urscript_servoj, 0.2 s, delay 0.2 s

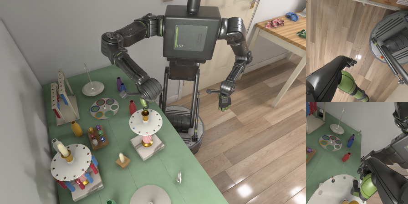R joints 98 26 -106 76 116 -110 -148, 460 -188 977, 7 0 -100, -95 -30 -6, 12, tips 18 28 107, 18 66 108, 7 43 74, -10 40 66, -21 39 59. L joints -32 31 -14 126 15 -103 33, 85 268 698, -78 7 -62, -62 -19 76, 96, tips 15 12 123, 21 -106 124, 4 -106 125, -13 -107 122, -28 -104 102. Torso joints 429. Base. Camera 1026 -65 1630, -68 -10 -73, -13 99 -1
servoj([1.7176, 0.4602, -1.8451, 1.3236, 2.0302, -1.9151, -2.5800]) # right
rq_move(224) # right
set_thumb([0.018, 0.028, 0.107]) # right
set_index([0.018, 0.066, 0.108]) # right
set_middle([0.007, 0.043, 0.074]) # right
set_ring([-0.010, 0.040, 0.066]) # right
set_little([-0.021, 0.039, 0.059]) # right
servoj([-0.5637, 0.5454, -0.2375, 2.1957, 0.2698, -1.7914, 0.5802]) # left
rq_move(0) # left
set_thumb([0.015, 0.012, 0.123]) # left
set_index([0.021, -0.106, 0.124]) # left
set_middle([0.004, -0.106, 0.125]) # left
set_ring([-0.013, -0.107, 0.122]) # left
set_little([-0.028, -0.104, 0.102]) # left
set_torso([0.429])
set_base([0.000, 0.000, 0.0000])

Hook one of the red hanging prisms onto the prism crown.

servoj([1.7259, 0.6155, -1.8257, 1.3573, 2.0871, -1.8940, -2.4143]) # right
rq_move(223) # right
set_thumb([0.018, 0.027, 0.107]) # right
set_index([0.017, 0.067, 0.108]) # right
set_middle([0.007, 0.044, 0.074]) # right
set_ring([-0.010, 0.040, 0.065]) # right
set_little([-0.021, 0.039, 0.060]) # right
set_base([0.000, 0.000, 0.0005])
